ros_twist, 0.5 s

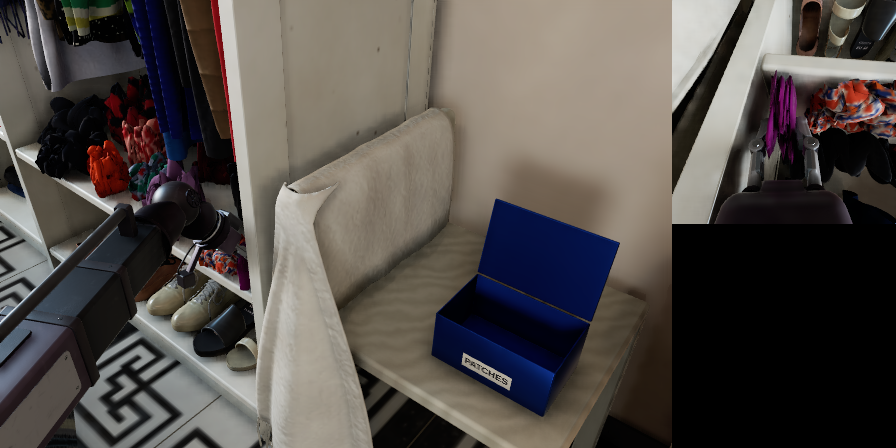R 343 676 493, 50 31 -81, -70 69 -17, 24. Camera 436 -171 1118, 6 83 -55, 100 -8 -1

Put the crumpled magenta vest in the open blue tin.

twist: {linear: {x: 0.000, y: 0.000, z: 0.024}, angular: {x: -0.01, y: -0.01, z: 0.00}}
gripper: {position: 0.011}
